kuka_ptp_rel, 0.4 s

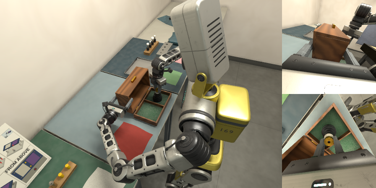R joints 46 71 -56 136 -105 93 6, 300 -256 105, 0 0 -100, -81 59 0, 29. L joints 52 22 -70 71 -28 52 85, 461 -85 155, -13 -99 0, -99 13 8, 91. Torso joints 469. Base. Camera 95 503 910, 27 -63 -73, -94 -33 -6

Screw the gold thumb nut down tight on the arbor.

R: PTP_REL {A1 -1.96, A2 -0.60, A3 2.17, A4 0.05, A5 -0.56, A6 1.01, A7 34.21}
R: GRIP(23.7)
L: GRIP(88.3)
